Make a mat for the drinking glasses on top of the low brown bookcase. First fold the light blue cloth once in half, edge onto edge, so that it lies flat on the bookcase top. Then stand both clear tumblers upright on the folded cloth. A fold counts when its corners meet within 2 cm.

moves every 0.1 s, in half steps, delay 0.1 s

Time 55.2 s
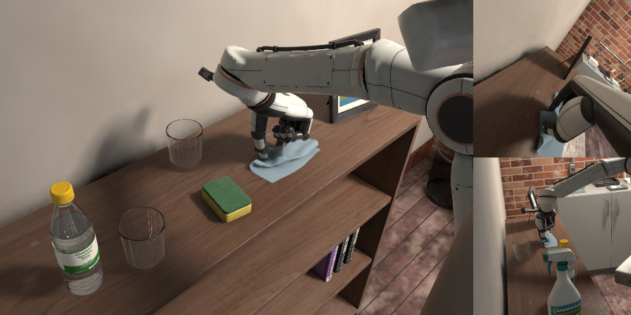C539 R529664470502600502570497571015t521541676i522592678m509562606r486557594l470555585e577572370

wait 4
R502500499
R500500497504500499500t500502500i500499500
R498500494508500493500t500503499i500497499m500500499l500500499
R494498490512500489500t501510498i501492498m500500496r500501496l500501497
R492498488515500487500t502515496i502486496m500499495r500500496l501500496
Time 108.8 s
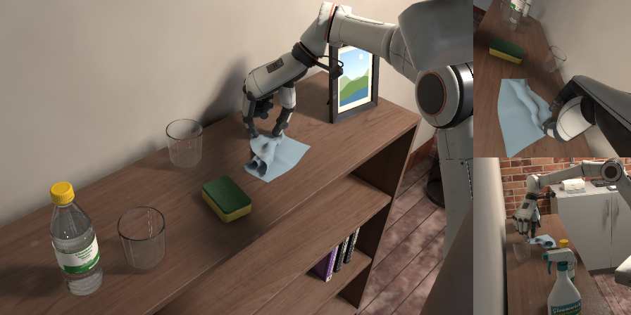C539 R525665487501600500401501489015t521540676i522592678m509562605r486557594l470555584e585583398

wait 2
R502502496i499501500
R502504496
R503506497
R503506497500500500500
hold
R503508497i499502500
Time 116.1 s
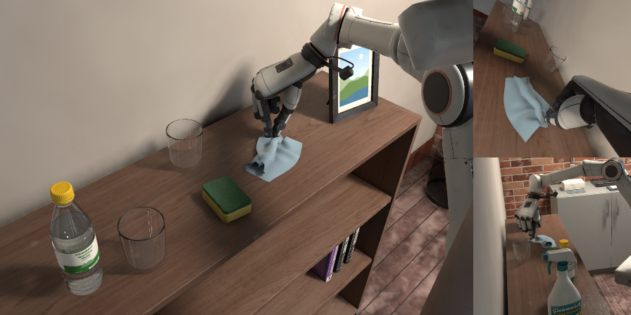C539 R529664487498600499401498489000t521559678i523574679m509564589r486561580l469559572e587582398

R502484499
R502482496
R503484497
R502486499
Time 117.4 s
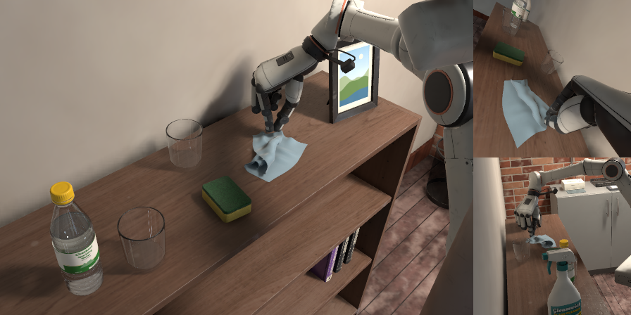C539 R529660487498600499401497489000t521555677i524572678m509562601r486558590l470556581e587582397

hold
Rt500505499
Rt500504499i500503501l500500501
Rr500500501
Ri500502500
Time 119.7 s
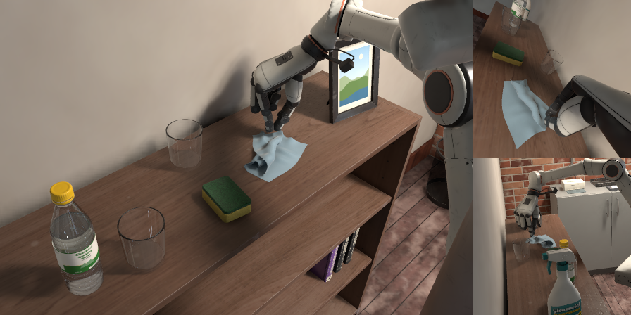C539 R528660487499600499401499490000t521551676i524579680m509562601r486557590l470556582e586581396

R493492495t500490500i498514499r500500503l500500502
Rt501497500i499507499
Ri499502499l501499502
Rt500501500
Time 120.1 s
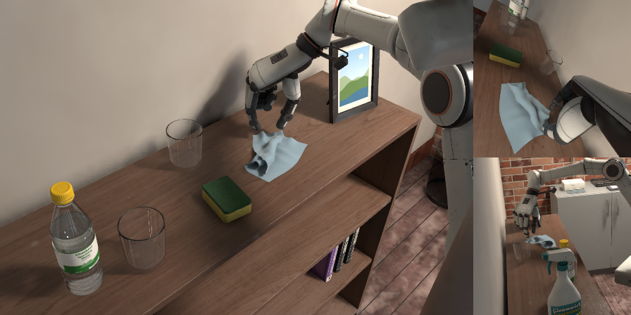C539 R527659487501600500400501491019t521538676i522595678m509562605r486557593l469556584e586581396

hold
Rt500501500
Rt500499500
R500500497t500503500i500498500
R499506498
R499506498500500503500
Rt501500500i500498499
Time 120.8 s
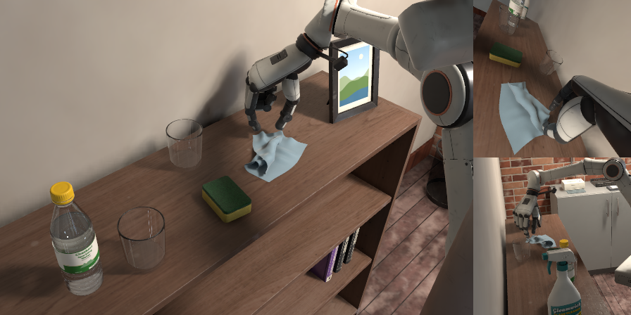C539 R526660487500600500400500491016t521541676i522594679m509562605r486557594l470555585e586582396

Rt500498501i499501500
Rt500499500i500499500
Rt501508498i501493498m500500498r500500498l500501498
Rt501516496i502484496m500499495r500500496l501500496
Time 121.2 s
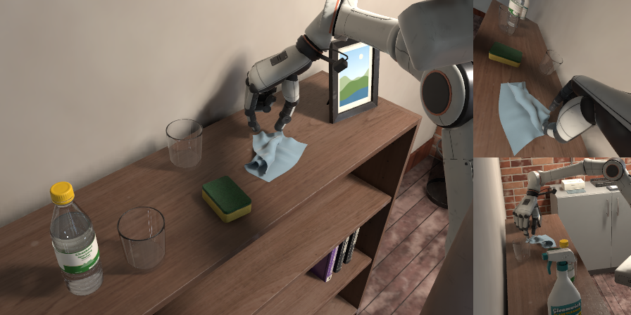C539 R526660487499600500400499491014t522541676i522592678m509562605r486557593l470555585e586581396

Rt501518495i502483495r500500496l501501496
R498500494502496490500m500500495r500500496l501501496
R493504492503492479500t499488504i498514504m500500503r500500503l500500503
R493504492503494482500t499485505m500500503r500500503l500500503
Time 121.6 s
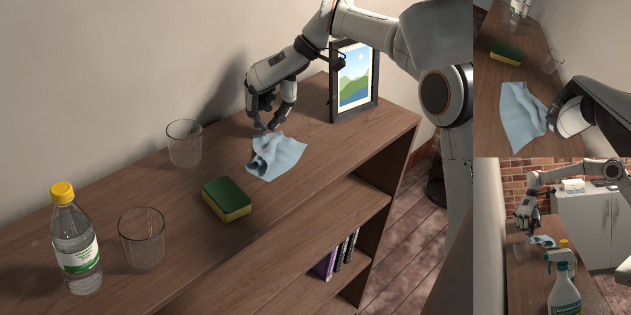C539 R526660486504600501401504489000t523557672i524577674m509562599r486557589l470556580e585582396

hold
R503496497m499501503r500500502l500500502
hold
hold
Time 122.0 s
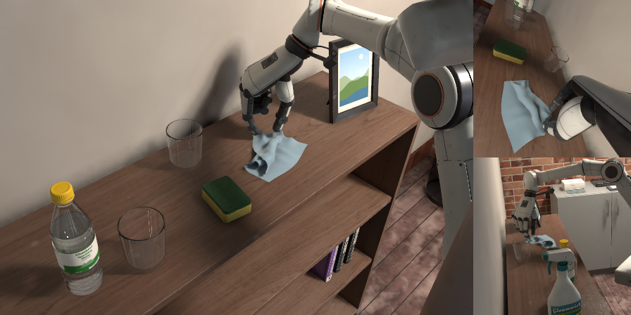C539 R526661486510599501401510487014t522542677i522594679m509562605r486557594l470556585e583582397

Rm500500501
hold
R502500499
R502504499500500503500
R503506497
R506506498498500504500
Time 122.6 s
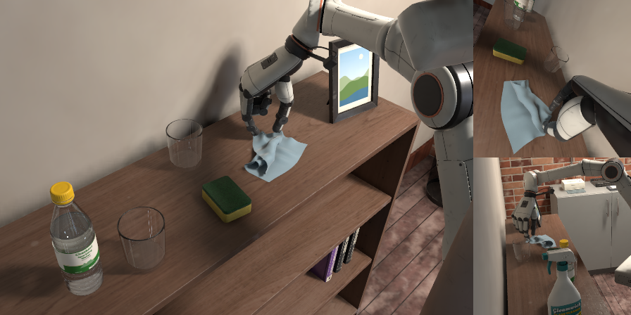C539 R526662486509600501401509487014t522542677i522594679m509562606r486557594l470556585e583582397

R504504499500500506500
R504504499500500506500
R503504497
R503504497
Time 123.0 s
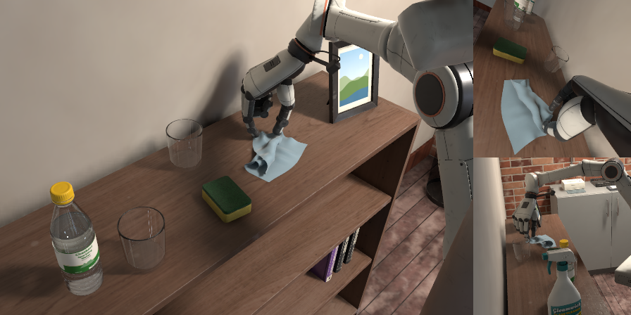C539 R526663486506600501401506487014t522542677i522594679m509562606r486557594l470556585e584582397

R502502499i500499500
R502502499
R502502499i500498500
R503504497
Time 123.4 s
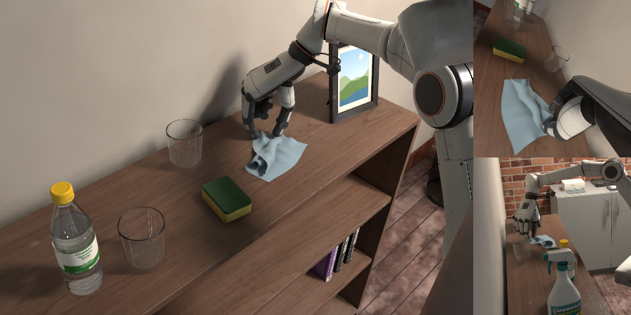C539 R526664486505600501401506487014t522542677i522593679m509562606r486557594l470556585e584583397

R502498499i500497499
hold
R503498497
hold
hold
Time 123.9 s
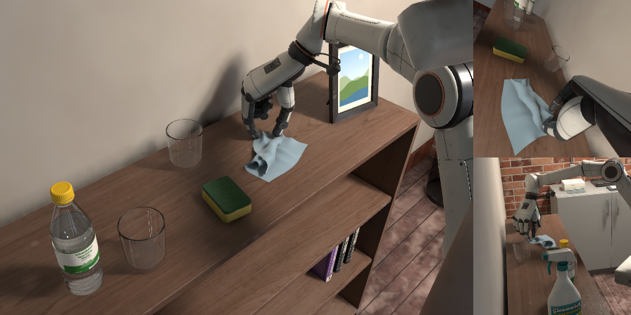C539 R526664486506600501401506487013t522542677i522590678m509562606r486557594l470556585e584583397

hold
Rt500499500i499501500
R503500497500500503500
R504506499500502506500
R507508499500502506500
R506510498501500504500
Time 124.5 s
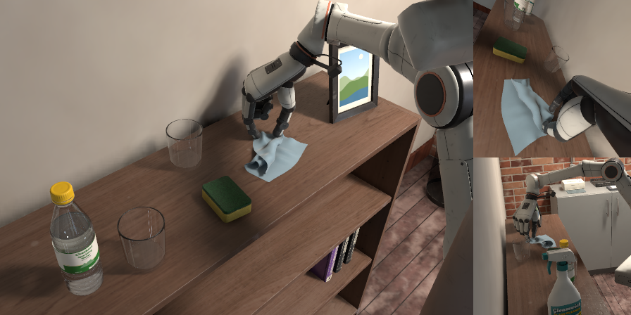C539 R526665486503600500401503488014t521541677i522591678m509562606r486557594l470556585e585582397

R504508499
R504506499500500500500
hold
hold
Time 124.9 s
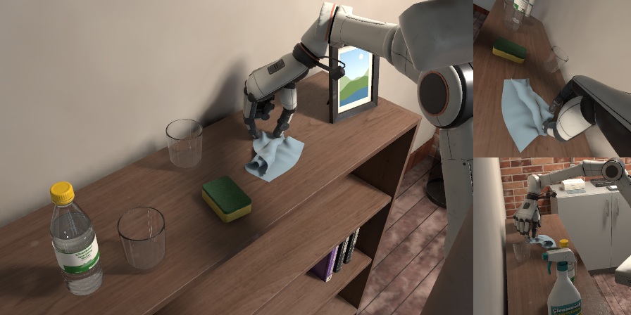C539 R526665486501600501401501488014t522541677i522591678m509562606r486557594l470556585e585582397

hold
hold
Ri500501501
hold
Rt499500500i499501501
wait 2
R504510499500500500500i499501500
R504512499498498501500
R504512499498498501500i499502500
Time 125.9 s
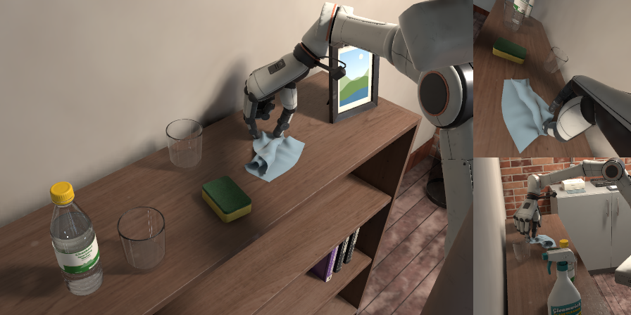C539 R526665486500600500401500487014t521542677i521591678m509562606r486557594l470556585e585582397

R503512500498500501500
Rt500499500
R502510499
Rt500499500
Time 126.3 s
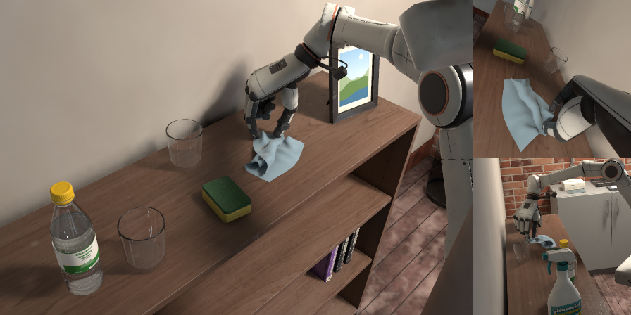C539 R526665486500600500401499487014t521542676i521591678m509562606r486557594l470556585e585583398

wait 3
R503510497500500500500t500500501
R503510497502500499500t500502501i500498500
Rt500503500i501494499m500500499r500500499l500500499
Rt501511497i502486497m500500496r500500496l500500496
Rt501517495i503482495m500499495l501500496
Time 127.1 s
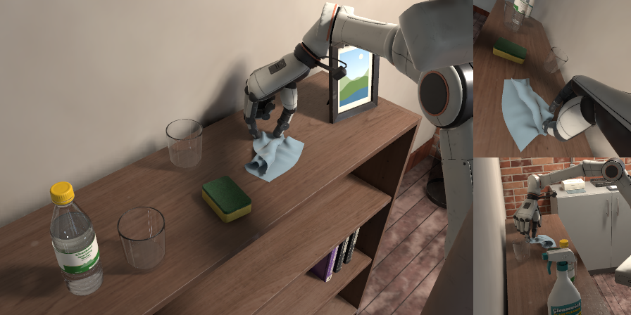C539 R526665486501600501401501487011t521543677i522588678m509562605r486557593l470556584e585582397

R500510497t501511497i502490497m500500495r500500496l501501496
Rt500502500i500499500m500500495r500500496l501501496
R500506497t500499501m500500496r499500496
R502508499t500500501i499500501m500500496r499501496l500501497
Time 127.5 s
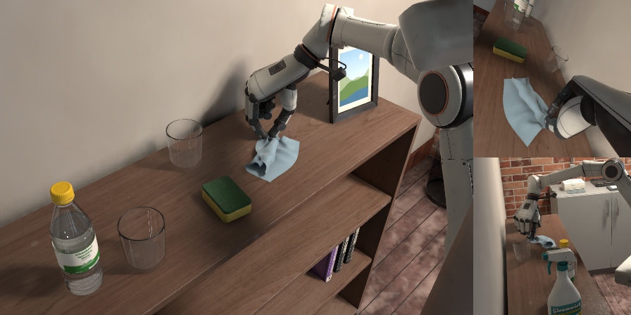C539 R526665486500600500401501487000t522554674i524577675m509562599r486557588l470557579e585582397

R503510497i500500501m500500496r500501496l500501497
Rt500498501i500502501m500500496r500501496l500501497
Rt500497501m500500496r500501497l500501497
Ri499504501m500501499r499502499l501500500
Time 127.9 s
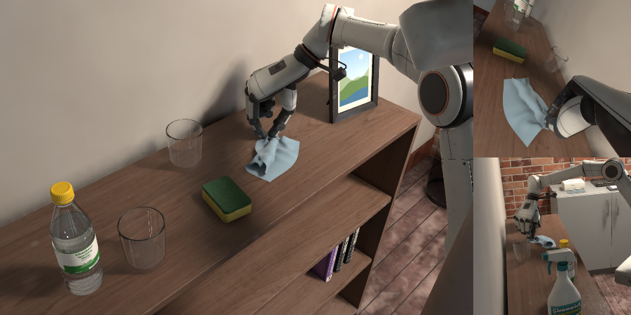C539 R526665486500600501401500487000t522554674i524577676m509562594r486558583l470558575e585582397

Rt500496502m500500501r500501501
Ri499505502m500500503r500499503l501498503
Rt500494502i499507502m500499507r500497505l501497504
Ri499507502r500499509l501498508
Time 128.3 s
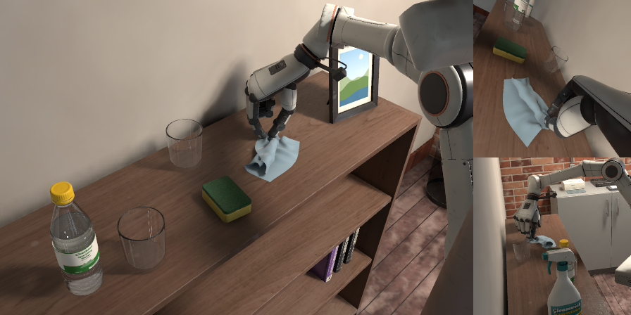C539 R526665486500600501401500487000t522555675i523578676m509562595r486558584l470557577e585582397

Rt499495502i499505502m499500509r500500508l500499507
Rt500500501i500501501m499500505r500501504l500500504
Rt500505499i500496499m500500499r500501497l500501498
R502512499t501508498i501492498m500500495r500500496l501501496
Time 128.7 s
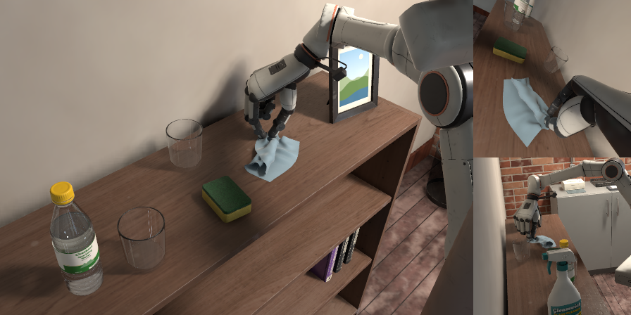C539 R526665486500600500401500487000t522555675i523578677m509562604r486557592l470555584e585582397

R502510499t500505499i500495499r500500496
Rt500501500i500499500m500500496r500500496l501501496
Rt500504499i500497499m500500496r500501496
R504512499t501510497i502490497m500500496r500501496l500501497
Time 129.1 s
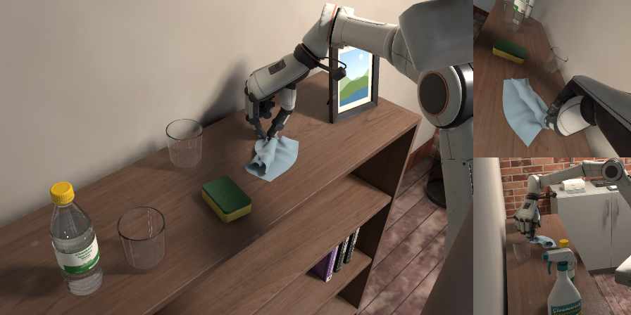C539 R526665486500600500401500487000t522556675i523577677m509562597r486558586l470557578e585582397

Rt502515495i503486494m500500496r499501496l500501497
Ri503485494m500500496r499501496l500501497
Rt501516495m500500496l500501497
R505510496m500501496r500501497
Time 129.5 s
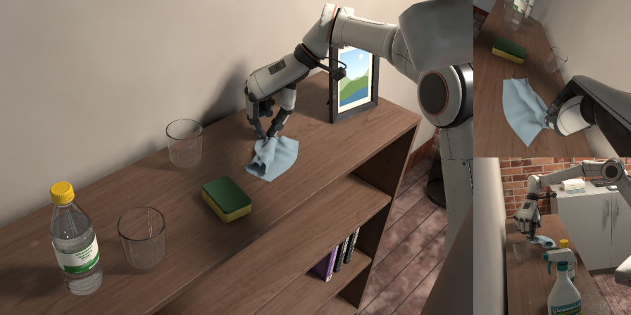C539 R526665486500600500401500487000t522557675i524577677m509562592r486559582l469558574e585582398

Rr500502498l500501498
Rm500501498
hold
R502498499500500500500i502484494r499501499
R503500497
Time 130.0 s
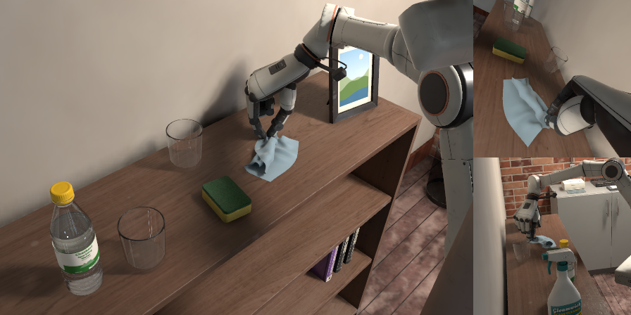C539 R526665486500600500401500487000t522558675i524577677m509564590r486561580l469559572e585582397

hold
R505498496
R505494496499498498500
R507488496
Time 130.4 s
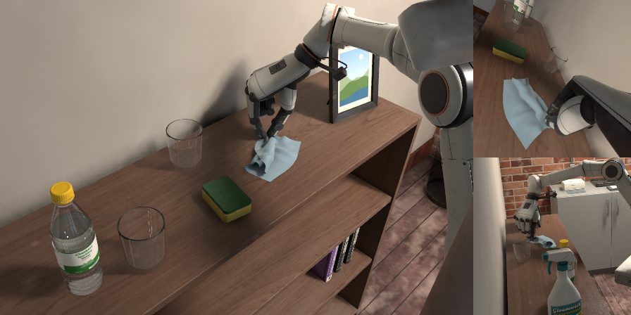C539 R527665486500600500401500487000t521558675i523577677m509564589r485561579l469559572e585582397

R506488498500500500500
R506490498
R503496497
hold
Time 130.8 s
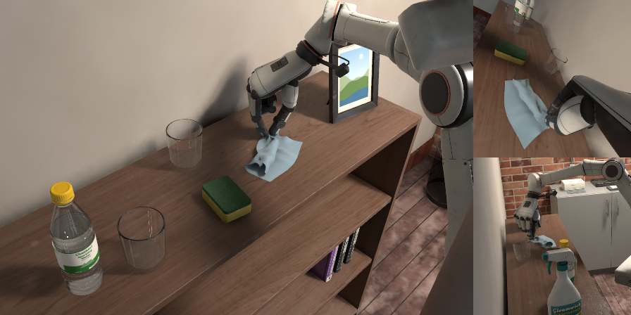C539 R527663486500600500401500487000t521558675i523577677m509564589r485561579l469559572e586582397

hold
R499494498501504502500
R497488500500510503500
R497480500500518506500
R497476500501524507500
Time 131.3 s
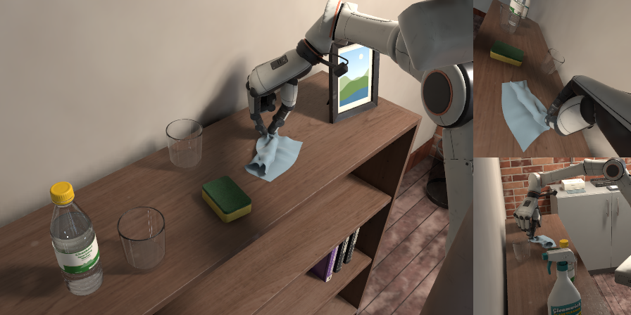C539 R526661486498600499400498495000t521558675i523577677m509564589r485561579l469559572e586580395

R500476497501526510500
R503480497502526511500
R504486499502522509500
R503488497502516506500
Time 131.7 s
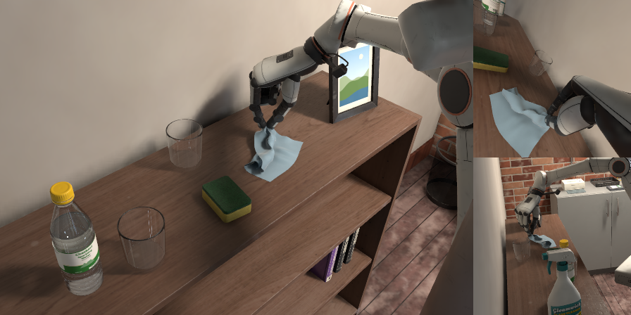C539 R526657486492600501401492512000t521558675i523577677m509564589r485561579l469559572e589577389

hold
hold
hold
hold
R507498496501504504500
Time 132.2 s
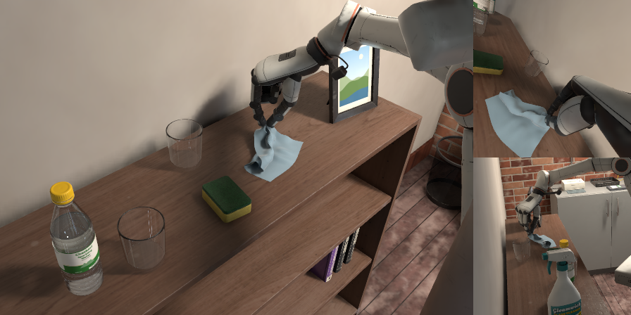C539 R526657486490600502402490517000t521558675i523577677m509564589r485561579l469559572e590575386

R513500494501508507500
R522500492502510509500
R526504490502512509500
R528506489502514511500
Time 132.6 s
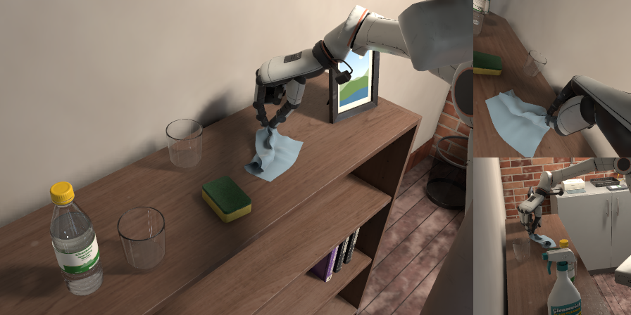C539 R529657485485599504404485523000t521558675i523577677m509564589r485561579l469559572e592573382

R527508492502516511500
R526510493502514509500
R526514493502514506500
R523516493503514503500
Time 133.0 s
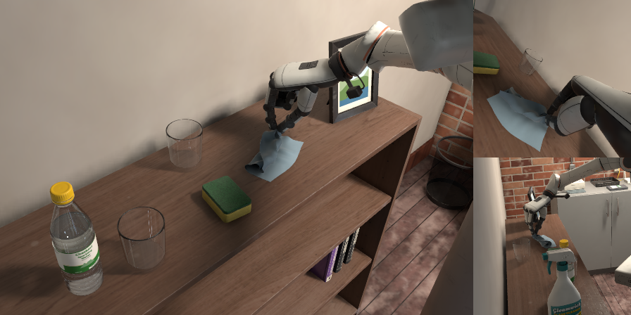C539 R533659484479598507408478532000t521558675i523577677m509564589r485561579l469559572e594571378

R522514494503512503500
R517512495501510502500
R512510495500508500500
R505506496
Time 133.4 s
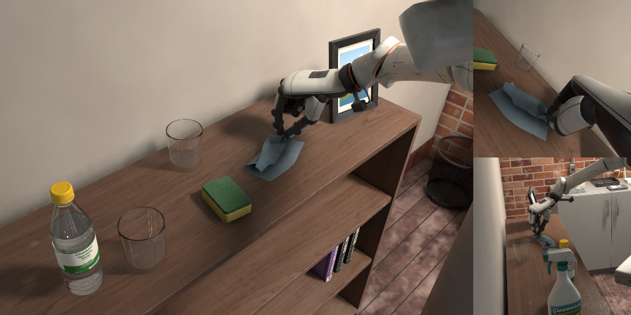C539 R537662484477597510412475540000t521558675i523577677m509564589r485561579l469559572e596570374

R503500497
hold
R502498499
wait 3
R502498499500502500500
